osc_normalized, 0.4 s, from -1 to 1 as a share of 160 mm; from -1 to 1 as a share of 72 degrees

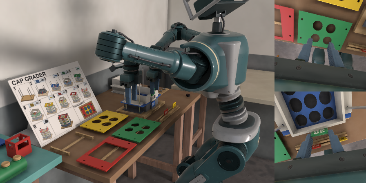R 347 -85 123, 9 -14 -99, -2 -99 14, 39. L 327 184 162, 0 0 -100, -1 -100 0, 37. Base. Camera -259 1159 584, 47 -82 -32, -87 -49 0

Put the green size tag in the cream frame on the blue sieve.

[0.001, 0.012, -0.035, 0.009, -0.003, 0.000, 0.40, 0.000, 0.000, 0.000, 0.000, 0.000, 0.000, 0.33, 0.000, 0.000, 0.000]
